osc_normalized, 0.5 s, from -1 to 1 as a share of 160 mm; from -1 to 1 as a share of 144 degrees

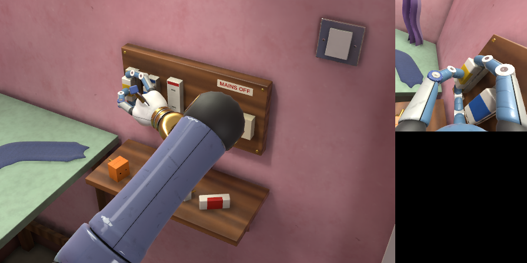R 655 282 1021, 43 90 0, 90 -43 1, 40, tips 0 -2 139, 37 14 148, -40 14 148. Camera -210 -334 1672, 72 35 -60, 43 -90 0

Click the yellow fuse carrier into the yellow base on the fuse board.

[0.010, -0.003, 0.000, 0.000, 0.000, 0.000, 0.66, 0.000, -0.025, 0.052, 0.000, 0.000, 0.000, 0.000, 0.000, 0.000]
